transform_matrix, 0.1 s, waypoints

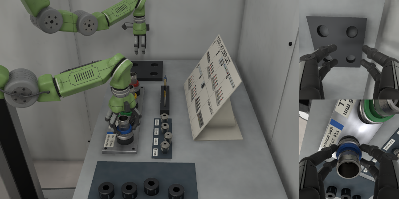R 429 -81 78, 0 0 -100, 89 46 0, 47, tips 19 -32 146, 18 31 146, -18 31 146, -18 -32 146. L 486 523 118, 0 0 -100, 6 100 0, 52, tips 18 34 147, 18 -34 147, -18 -34 146, -18 35 147. Base. Camera 532 -1003 812, 0 83 -55, 100 -1 -3
right matrix: -0.455 0.890 0.000 0.429 0.890 0.455 0.003 -0.081 0.003 0.001 -1.000 0.078; gripper: 0.047; thumb: 0.019 -0.032 0.146; index: 0.018 0.031 0.146; middle: -0.018 0.031 0.146; ring: -0.018 -0.032 0.146
left matrix: -0.998 0.064 -0.002 0.486 0.064 0.998 -0.003 0.523 0.002 -0.003 -1.000 0.118; gripper: 0.052; thumb: 0.018 0.034 0.147; index: 0.018 -0.034 0.147; middle: -0.018 -0.034 0.146; ring: -0.018 0.035 0.147
base: 0.000 0.000 0.000

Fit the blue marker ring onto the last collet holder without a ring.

right matrix: -0.457 0.889 -0.002 0.430 0.889 0.457 0.001 -0.081 0.002 -0.002 -1.000 0.078; gripper: 0.055; thumb: 0.018 -0.035 0.146; index: 0.018 0.036 0.146; middle: -0.018 0.035 0.146; ring: -0.018 -0.037 0.146
left matrix: -0.997 0.074 0.005 0.486 0.074 0.997 0.000 0.523 -0.005 0.001 -1.000 0.119; index: 0.018 -0.034 0.146; ring: -0.018 0.034 0.147
base: 0.001 -0.001 0.000
